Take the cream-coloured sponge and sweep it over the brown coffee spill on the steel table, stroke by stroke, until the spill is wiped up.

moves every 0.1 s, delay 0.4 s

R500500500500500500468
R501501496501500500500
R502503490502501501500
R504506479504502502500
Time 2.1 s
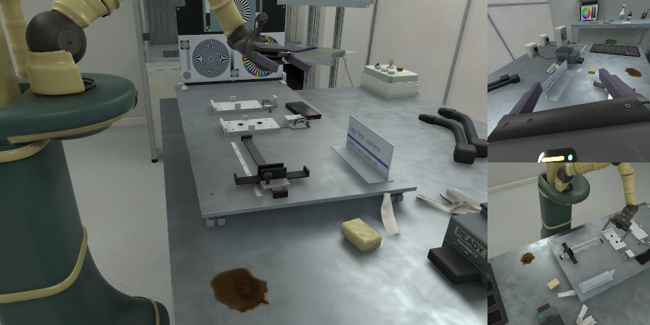C526 R536550495559524423424486437110e460473519

R507510468507503503500
R510513459510504504500
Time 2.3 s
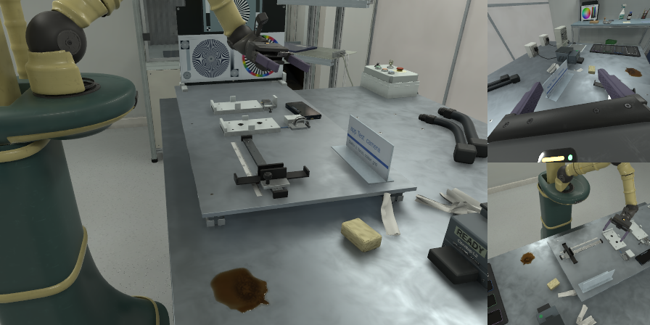C526 R536550495559524423424486437095e460473519

R511515453511505504500
R512516451511505504500
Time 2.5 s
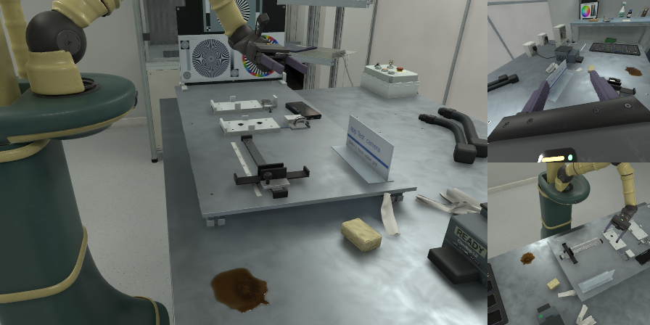C526 R537552490558527423423487438078e461472516

R511517451511505505500
R511517452512505505500
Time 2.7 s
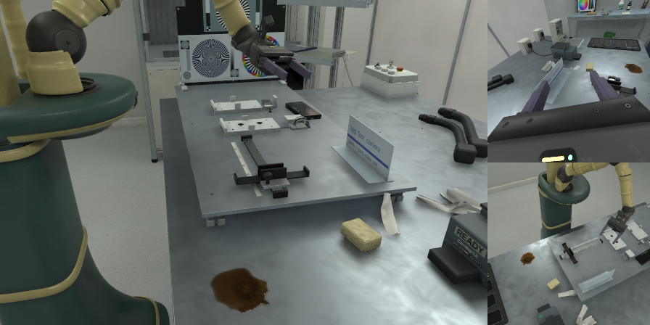C526 R539554482555534423421489439078e465470511

R511516451512505504500
R512516451511504504500
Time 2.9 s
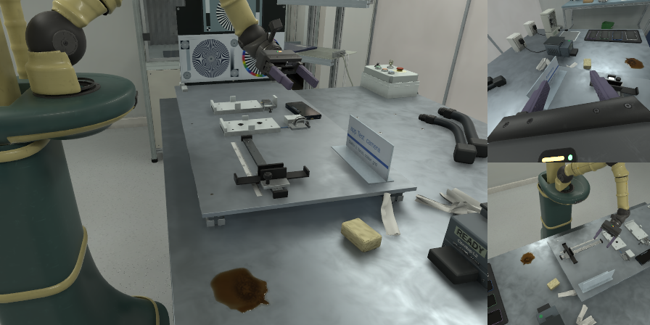C526 R542558471551541424419492442078e469469505

R511516452511504504500
R511516452512505505500
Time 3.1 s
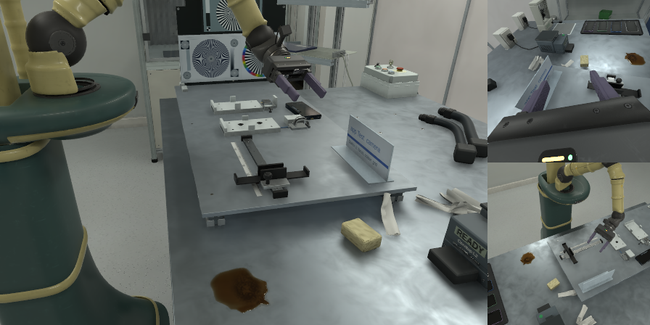C526 R544561463547548426418493443078e471469502

R511516452512505505500
R511516452511505504500e515506450
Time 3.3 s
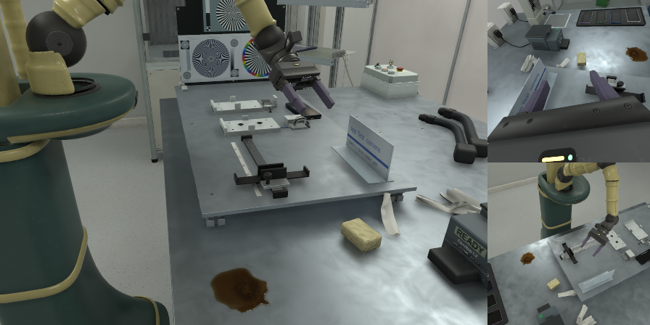C526 R547565450542557429416496447078e476468490

R511517453511505504500
R511521454511504504500
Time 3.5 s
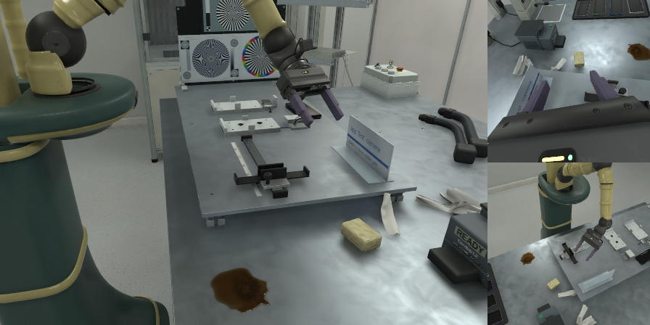C526 R550569439537564433414497449078e480469482

R511525456510503504500
R510529462508503503500
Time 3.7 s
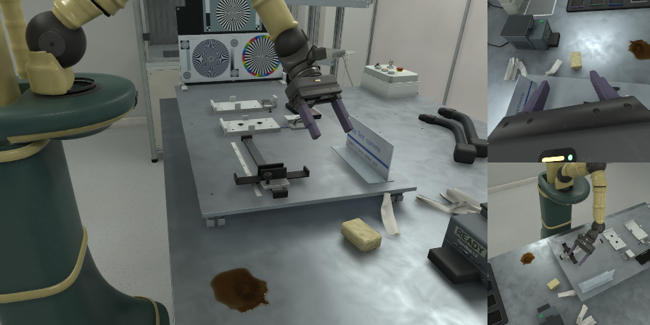C526 R552573429532571437412498453078e483470471

R508532470506503502500
R506528481
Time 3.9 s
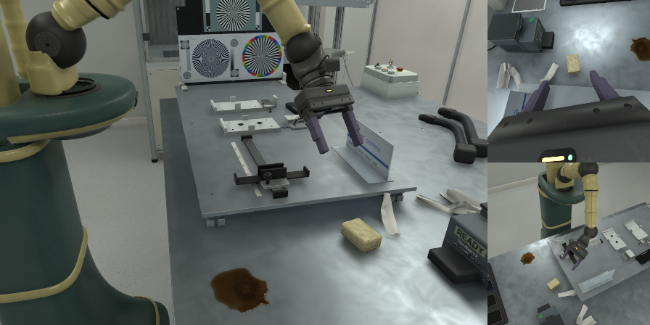C526 R554576421529575441411499455078e485471465

R504520490501500500500
R502510496
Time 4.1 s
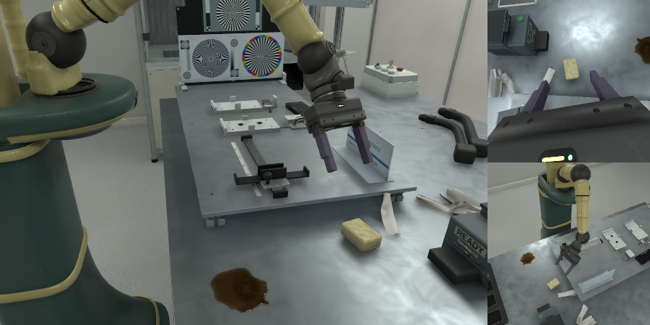C526 R557583410524581447409500458078e489479450

R500503498
hold
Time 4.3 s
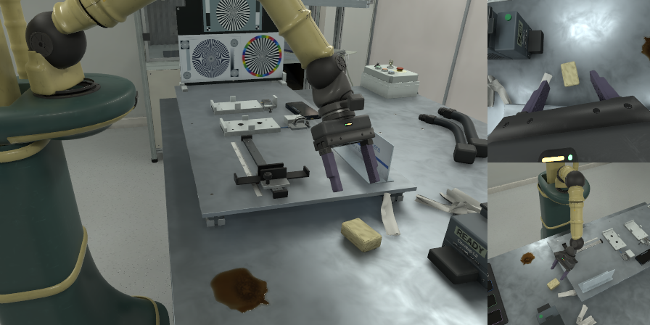C526 R558589406523583448409500459078e491482447

hold
hold
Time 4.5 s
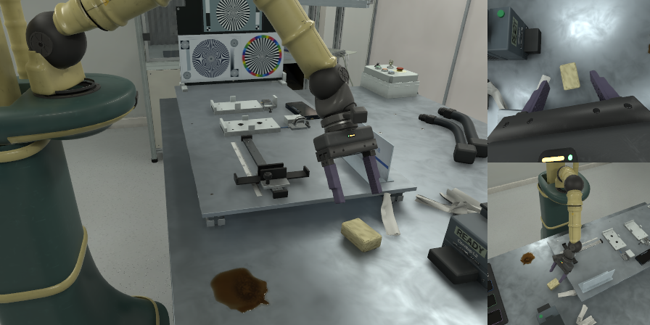C526 R559592404523583449409500459078e493487445

hold
R500504499
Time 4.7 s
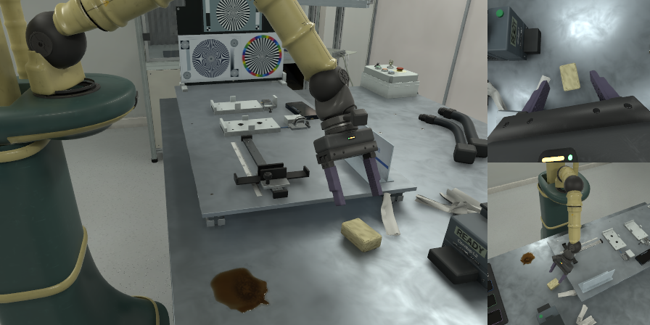C526 R559593404523583449409500459078e493487445

R501510497
R503519495
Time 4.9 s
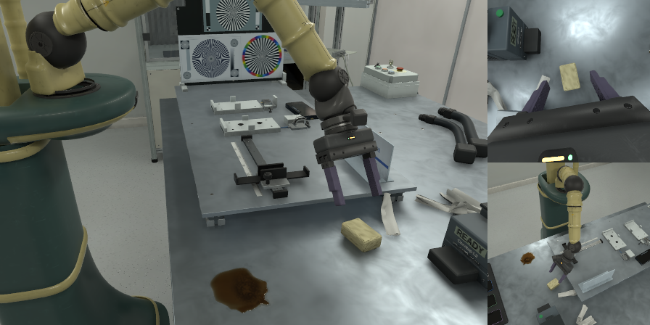C526 R559593404523583449409500459078e493487445

R504525493
R505528493500499500500
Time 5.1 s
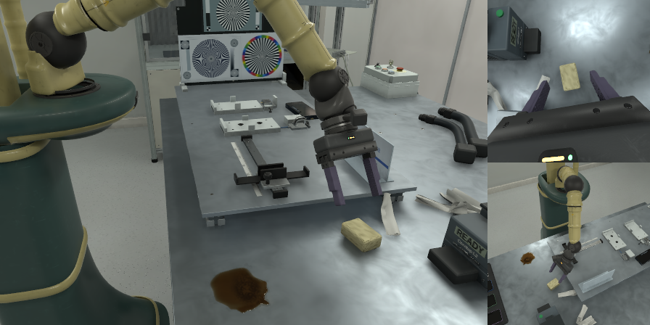C526 R559593404523583449409500459078e493487445

R505527493
R503520494
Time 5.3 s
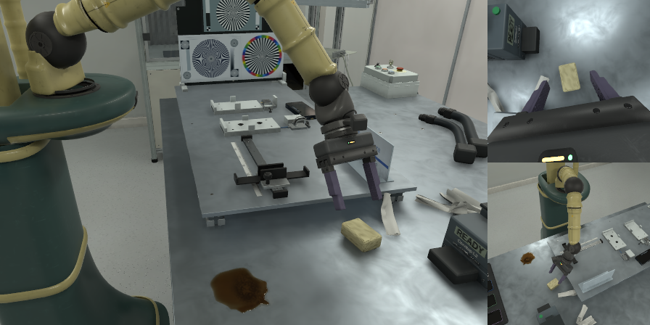C526 R560597403523583449409500459078e494490445

R501513496
R501505499
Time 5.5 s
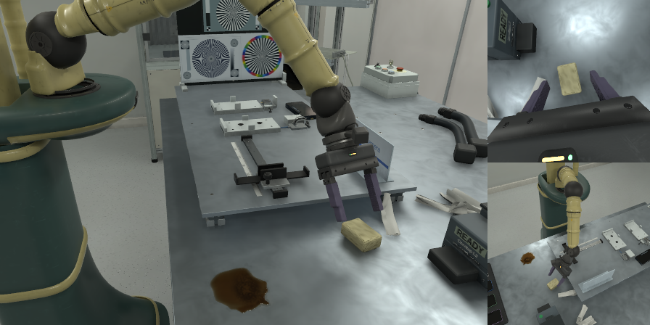C526 R561603401523583449409500459078e496496444

R500502500
hold
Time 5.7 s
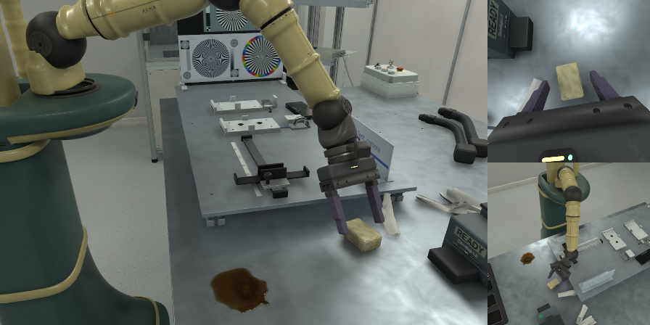C526 R562608400523583449409500458078e497501443

hold
R500499500500500500460
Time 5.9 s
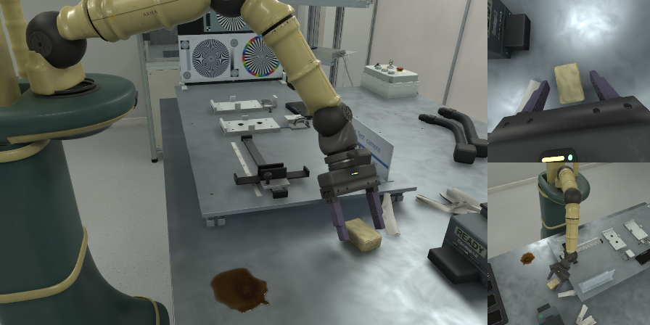C526 R562610399523583449409500458078e498502443

R500499500500500500460
R500499500500500500460
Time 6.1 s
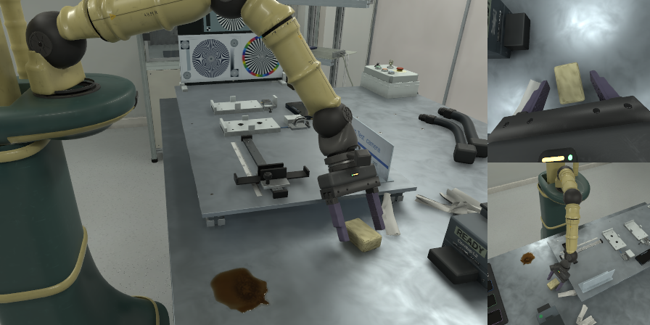C526 R562610399523583449409500458078e498502443

R500500500500500500477
hold
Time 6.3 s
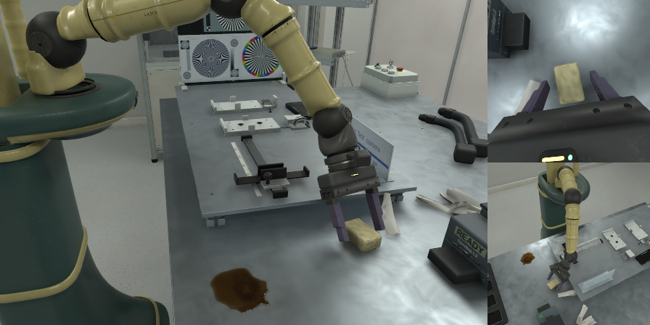C526 R562610399523583449409500458072e498502443

hold
R500499500
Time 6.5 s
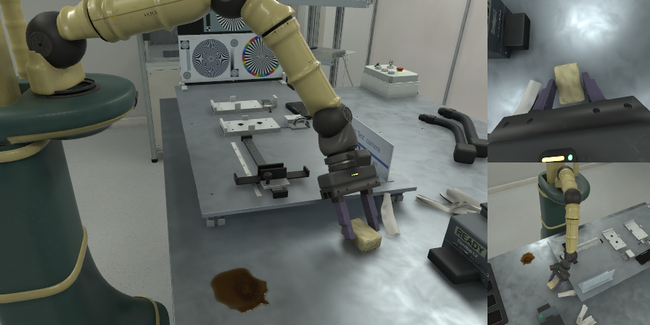C526 R562610399523583449409500458033e498502443

R499493500
R497486499
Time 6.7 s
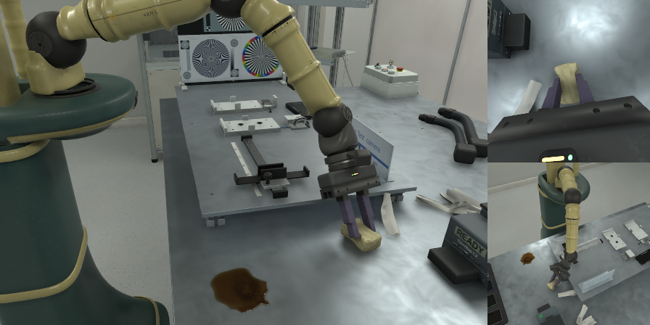C526 R562610399523583449409500458029e498502443

R489478493500499500500
R479475485500498500500
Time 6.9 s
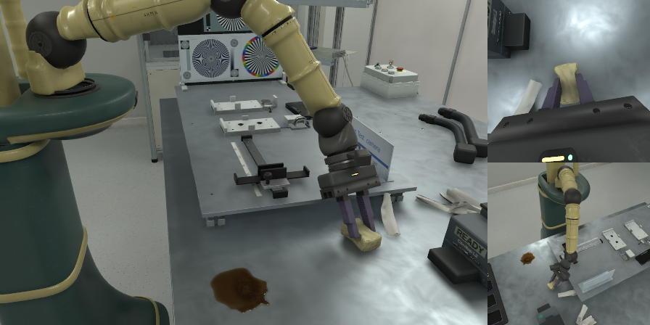C526 R562610399523583449409500458029e498502443

R468482477500497500500
R462493473500497500500
